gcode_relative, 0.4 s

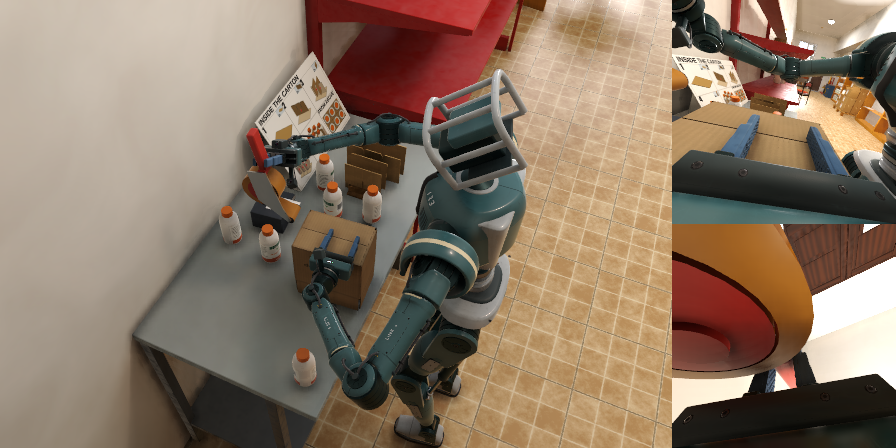R 560 113 1314, 6 85 53, -98 -5 20, 22. L 333 112 1105, 5 -100 -1, -100 -5 0, 66. Base. Camera -60 1055 2432, 25 -57 -78, -92 -39 -1

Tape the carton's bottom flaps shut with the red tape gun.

T1 G91 G1 X22.7 Y8.6 Z-30.9 A0.0 B6.2 C-0.2 S0.4
T2 G91 G1 X0.2 Y-0.6 Z-0.2 A0.0 B0.0 C0.0 S66.1
